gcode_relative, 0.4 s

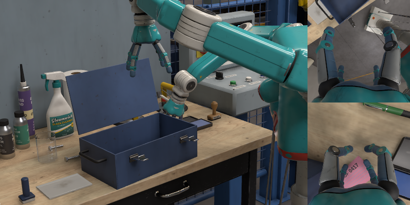R 504 -455 921, 38 -6 -92, -89 -28 -35, 40, tips 0 -27 123, 26 0 123, 0 27 123, -52 0 123. L 486 25 1289, -5 4 -100, -47 -88 -1, 126, tips 0 73 123, 73 0 123, 0 -73 123, -73 0 123. Camera 247 1449 1650, 15 -94 -31, -99 -15 -3

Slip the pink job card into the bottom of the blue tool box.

T1 G91 G1 X-38.5 Y37.1 Z0.1 A0.0 B0.1 C3.7 S40.5
T1 M100 (ring) -6.7 0.0 -3.2
